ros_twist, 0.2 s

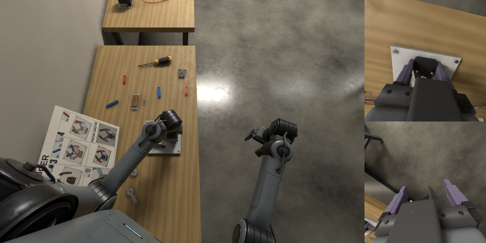R 536 -177 69, 0 0 -100, 0 -100 0, 94. L 370 183 26, 0 0 -100, -85 -52 1, 58. Base. Camera 206 29 835, 29 18 -94, 53 -85 0

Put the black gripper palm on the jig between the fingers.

right_twist: {linear: {x: 0.000, y: 0.000, z: 0.000}, angular: {x: 0.00, y: 0.00, z: 0.00}}
right_gripper: {position: 0.094}
left_twist: {linear: {x: 0.000, y: 0.000, z: 0.000}, angular: {x: 0.00, y: 0.00, z: 0.00}}
left_gripper: {position: 0.073}
cmd_vel: {linear: {x: 0.000, y: 0.000}, angular: {z: 0.00}}
